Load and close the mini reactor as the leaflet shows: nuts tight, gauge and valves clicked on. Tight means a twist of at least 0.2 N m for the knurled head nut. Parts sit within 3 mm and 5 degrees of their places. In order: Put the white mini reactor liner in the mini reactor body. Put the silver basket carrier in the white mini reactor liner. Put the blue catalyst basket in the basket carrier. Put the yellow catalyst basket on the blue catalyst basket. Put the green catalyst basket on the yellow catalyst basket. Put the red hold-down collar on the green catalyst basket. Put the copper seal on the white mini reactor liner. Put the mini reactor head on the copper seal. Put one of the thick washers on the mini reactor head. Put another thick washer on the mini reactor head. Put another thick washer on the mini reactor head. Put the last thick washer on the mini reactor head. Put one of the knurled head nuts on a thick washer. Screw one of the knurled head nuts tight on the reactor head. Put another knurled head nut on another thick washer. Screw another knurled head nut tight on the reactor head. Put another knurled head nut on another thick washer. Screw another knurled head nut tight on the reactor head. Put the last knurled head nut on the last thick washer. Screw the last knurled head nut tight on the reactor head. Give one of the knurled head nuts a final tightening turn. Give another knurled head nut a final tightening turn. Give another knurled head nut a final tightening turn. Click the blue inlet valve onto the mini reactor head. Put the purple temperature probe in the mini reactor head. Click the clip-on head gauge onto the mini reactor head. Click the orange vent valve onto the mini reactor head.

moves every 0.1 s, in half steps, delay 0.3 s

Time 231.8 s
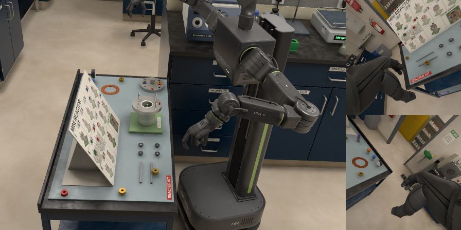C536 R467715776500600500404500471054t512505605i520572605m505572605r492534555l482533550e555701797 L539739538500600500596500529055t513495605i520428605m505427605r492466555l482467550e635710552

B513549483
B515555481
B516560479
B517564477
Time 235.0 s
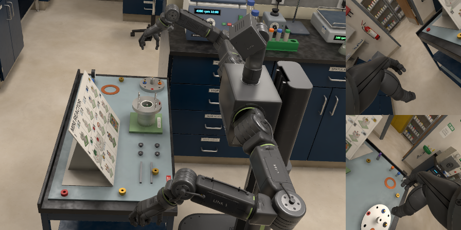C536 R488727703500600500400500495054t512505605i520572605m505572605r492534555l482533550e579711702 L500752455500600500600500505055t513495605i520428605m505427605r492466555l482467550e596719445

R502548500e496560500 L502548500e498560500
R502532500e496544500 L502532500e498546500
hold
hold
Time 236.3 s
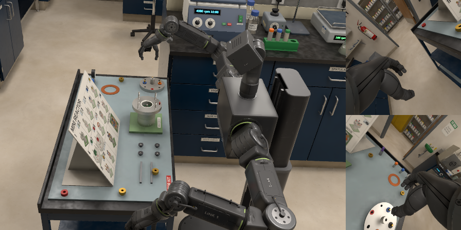C536 R488740703500600500400500495054t512505605i520572605m505572605r492534555l482533550e579726702 L496765459501600500600499501045t513489605i520432605m505432605r492466555l482467550e591731444

L393512586500526502500t500499500i500502500m500501500
L393514586500526502500i500501500
L393514586502526502500
L393516586502524502500
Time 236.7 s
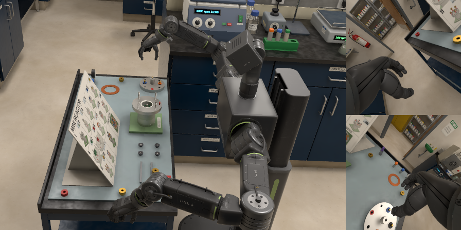C536 R488740703500600500400500495054t512505605i520572605m505572605r492534555l482533550e579726702 L479766471501600499599499489038t513486605i520435605m505435605r492466555l482467550e573718444

L393518586502524502500
L393518586500524504500
L393520586500524504500
L393520586500526504500
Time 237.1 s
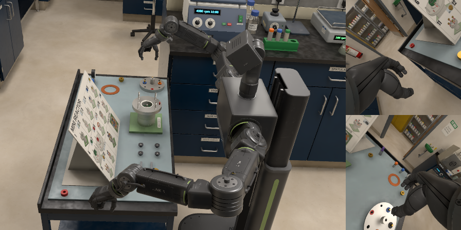C536 R488740703500600500400500495054t512505605i520572605m505572605r492534555l482533550e579726702 L462768484501600500597499475037t513486605i520436605m505436605r492466555l483467550e552711450

L393522584500526502500
L394524582500524502500
L400524577500522502500
L417522565502518502500
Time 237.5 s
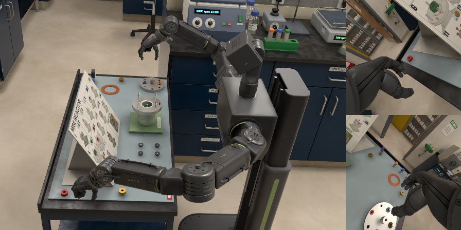C536 R488740703500600500400500495054t512505605i520572605m505572605r492534555l482533550e579726702 L445772498501600500592499462037t513486605i520436605m505436605r492466555l483467550e533711462

L437518551502516502500
L463512532
R504496498
hold
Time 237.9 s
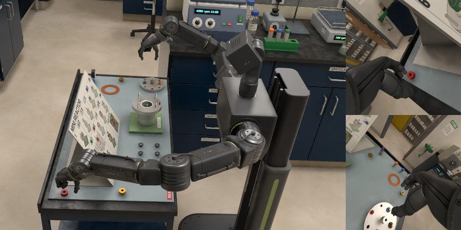C536 R488740703500600500400500495054t512505605i520572605m505572605r492534555l482533550e579726702 L428775511501600499587499450037t513486605i520436605m505436605r492466555l483467550e518719479

hold
hold
hold
hold
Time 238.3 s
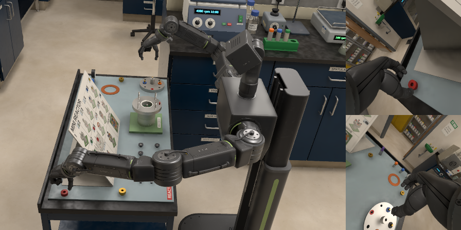C536 R488740703500600500400500495054t512505605i520572605m505572605r492534555l482533550e579726702 L423777515501600500585500447037t513486605i520436605m505436605r492466555l483467550e514722486

L502500498
L504500496
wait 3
L502498498
hold
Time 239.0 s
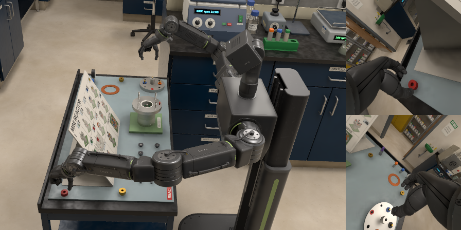C536 R488740703500600500400500495054t512505605i520572605m505572605r492534555l482533550e579726702 L423777515500600500585500447037t513486605i520436605m505436605r492466555l483467550e514723486

hold
L502510498
L502522498
L502534498
L502538498
L502536498
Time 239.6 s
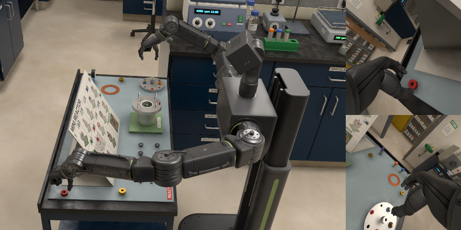C536 R488740703500600500400500495054t512505605i520572605m505572605r492534555l482533550e579726702 L423778514500600500585500447037t513486605i520436605m505436605r492466555l483467550e514723486

L502530498
L502520498
hold
hold
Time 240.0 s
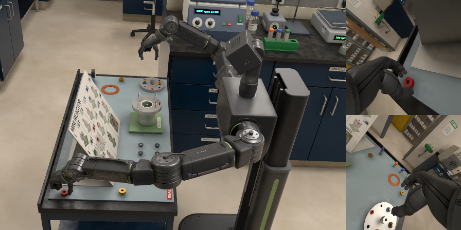C536 R488740703500600500400500495054t512505605i520572605m505572605r492534555l482533550e579726702 L423784514500600500585500447037t513486605i520436605m505436605r492466555l483467550e513726487

Lt500497500i500503500m500503500
Lt500495500i500505500m500505500
Lt500495500i500505500m500505500
Lt500495500i500505500m500505500
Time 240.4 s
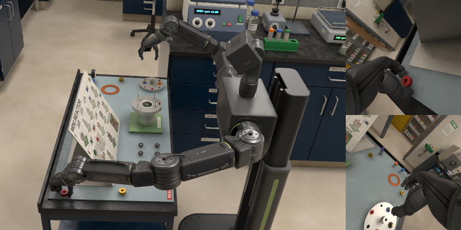C536 R488740703500600500400500495054t512505605i520572605m505572605r492534555l482533550e579726702 L423786514500600500585500447037t513486605i520436605m505436605r492466555l483467550e513728488

Lt499495500i500505500m500505500
Lt499495500i500505500m500505500
Lt500495500i500506500m500505500
Lt500498499i500501499m500501499
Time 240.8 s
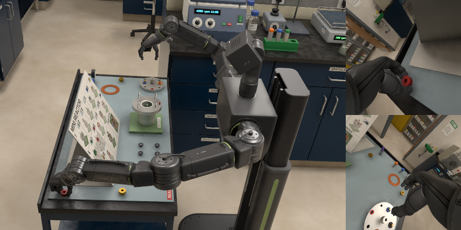C536 R488740703500600500400500495054t512505605i520572605m505572605r492534555l482533550e579726702 L423786514500600500585500447025t513480605i520443605m505442605r492466555l483467550e513728488

Lt501493498i499502499m500502499r500500499l500500499
Lt501489496i499504498m500503498r500500497l500500498
Lt501490498
Lt501491498m500505499l501500498
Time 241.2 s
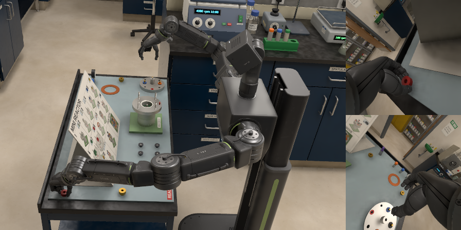C536 R488740703500600500400500495054t512505605i520572605m505572605r492534555l482533550e579726702 L423786514500600500585500447021t512479605i520446605m505445605r492466555l483467550e513728488

Lr500500498l501500498
Lr500500498
Lr500500498l500500498
hold
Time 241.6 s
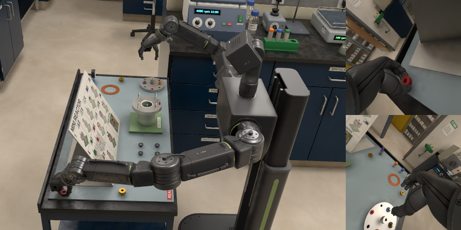C536 R488740703500600500400500495054t512505605i520572605m505572605r492534555l482533550e579726702 L423786514500600500585500447019t513477604i520445605m505445605r492466553l483467548e513728488

Lm500504498r500500498l500500498
hold
hold
L504478500r500499498l500499499e498482500
L504452500
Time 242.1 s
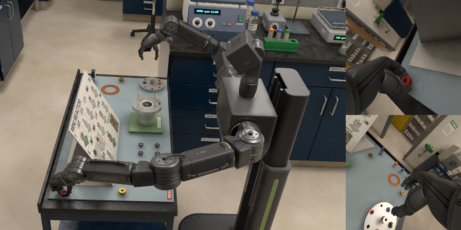C536 R488740703500600500400500495054t512505605i520572605m505572605r492534555l482533550e579726702 L423786514500600500585500447019t513477604i520446605m505445605r492466550l482467545e513728488

L504418498
L504394498
L504376498
L504368498
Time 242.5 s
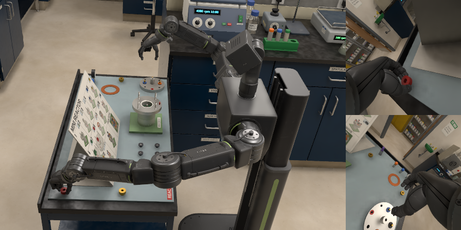C536 R488740703500600500400500495054t512505605i520572605m505572605r492534555l482533550e579726702 L423782514500600500585500447019t513477604i520446605m506445605r492466548l482466544e513726487

L504364498e503434510
L504364500
L502366500
L504374500
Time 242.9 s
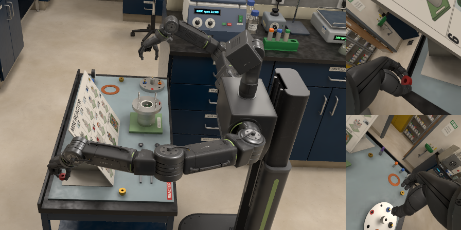C536 R488740703500600500400500495054t512505605i520572605m505572605r492534555l482533550e579726702 L423763514500600500585500447019t513477604i520446605m506445605r492466548l482466544e514717485

L504392498
L504416498
L504448498
hold
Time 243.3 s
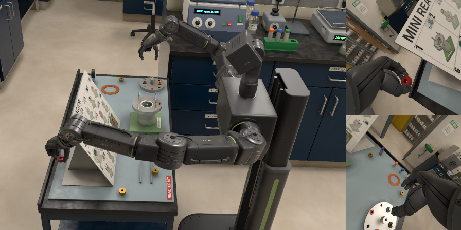C536 R488740703500600500400500495054t512505605i520572605m505572605r492534555l482533550e579726702 L423742514500600500585500447019t513477604i520446605m506445605r492466548l482466544e514707488

hold
hold
hold
L504498498
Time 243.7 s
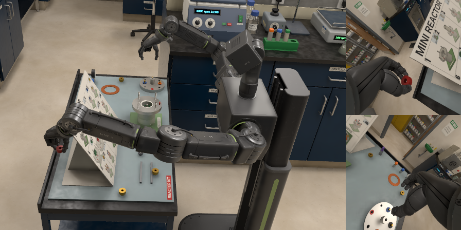C536 R488740703500600500400500495054t512505605i520572605m505572605r492534555l482533550e579726702 L423733514500600500585500447019t513477604i520446605m506445605r492466548l482466544e514703492

R502490500e498490500 L504490498e500488504
R502476498e498476500 L504476498e500476504
R502458498e498458500 L502458500e498458504
R504442498e496446500 L504442500e499446506
R504428498e494438501 L504428498e497438510
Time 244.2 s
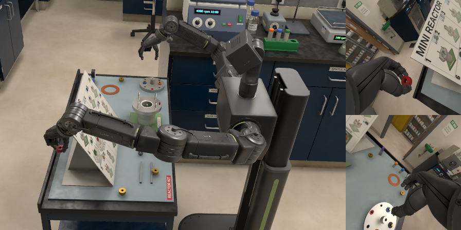C536 R488739703500600500400500495054t512505605i520572605m505572605r492534555l482533550e579726702 L423733514500600500585500447019t513477604i520446605m506445605r492466548l482466544e514702492

R504426498e494436501 L504428498e497438508
R502430498e494434501 L502432498e497440508
R502434498e496436500 L502438498e498440504
R502436498e498436500 L504438498e498440504
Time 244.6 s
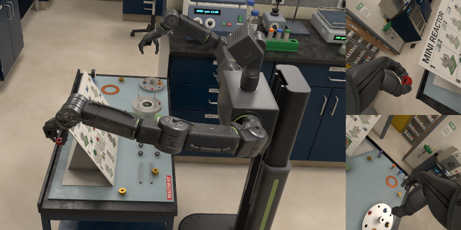C536 R488730703500600500400500495054t512505605i520572605m505572605r492534555l482533550e579719702 L423723514500600500585500447019t513477604i520446605m506445605r492466548l482466544e514694492

R502438498e498438500 L504438500e498440502
R502440498e498438500 L504440500e498442502
R502448498e502440500 L504448500e500444498
R502462498e502452500 L504464498e500456498
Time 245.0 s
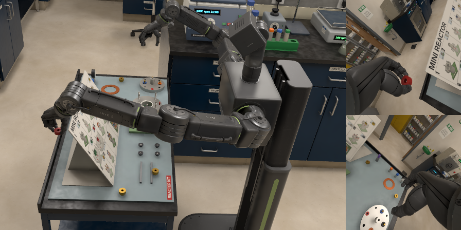C536 R488720703500600500400500495054t512505605i520572605m505572605r492534555l482533550e578709702 L423713514500600500585500447019t513477604i520446605m506445605r492466548l482466544e514684493

R504478498 Le502478498
hold
hold
L502496498i500504499m499505498r500499499l500499499
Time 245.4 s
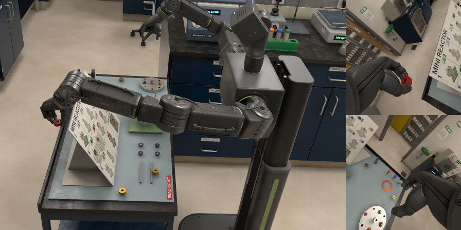C536 R488712703500600500400500495054t512505605i520572605m505572605r492534555l482533550e579699702 L423705514500600500585500447019t513477604i520446605m506445605r492466548l482466544e514675492

hold
hold
hold
B500495500
